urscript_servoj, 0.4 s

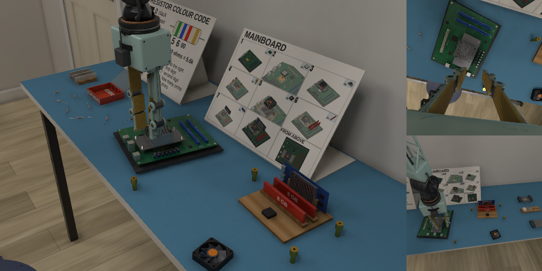R joints 33 41 130 1 9 -38, 519 -315 122, 0 0 -100, 8 -100 0, 53. Torso joints 232. Camera 75 -1125 632, 52 68 -51, 79 -61 0
servoj([0.5737, 0.7222, 2.2615, 0.0107, 0.1563, -0.6651])
rq_move(178)
set_torso([0.232])

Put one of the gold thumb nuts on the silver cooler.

servoj([0.6532, 0.7180, 2.2979, -0.0287, 0.1239, -0.9093])
rq_move(209)
